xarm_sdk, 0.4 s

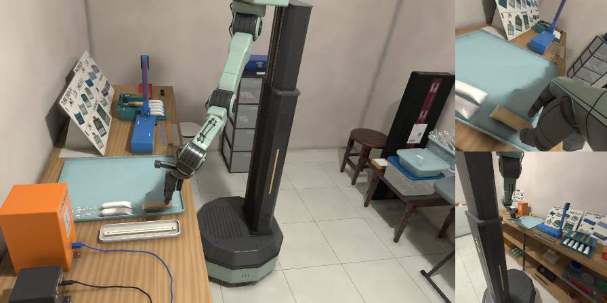R 440 504 59, 24 11 -96, 0 -99 -12, 14, tips 19 33 149, 20 79 150, 8 53 89, -13 48 79. Base. Camera 475 1508 836, -21 -84 -50, -98 18 9
arm.set_servo_cartesian([439.7, 504.5, 58.5, -173.0, -14.0, -1.5])
arm.set_gripper_position(102)
arm.move_thumb(19.4, 33.1, 149.1)
arm.move_index(20.2, 79.5, 150.2)
arm.move_middle(8.0, 52.6, 89.5)
arm.move_ring(-13.1, 48.3, 79.3)
base.move(0.0, 0.0, 0.0)

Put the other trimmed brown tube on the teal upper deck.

arm.set_servo_cartesian([441.1, 503.9, 56.2, -173.0, -14.0, -1.5])
arm.set_gripper_position(103)
arm.move_thumb(19.4, 32.2, 149.1)
arm.move_index(19.9, 80.0, 150.2)
arm.move_middle(7.9, 53.2, 89.8)
arm.move_ring(-13.0, 48.3, 79.4)
base.move(0.0, 0.1, 0.0)
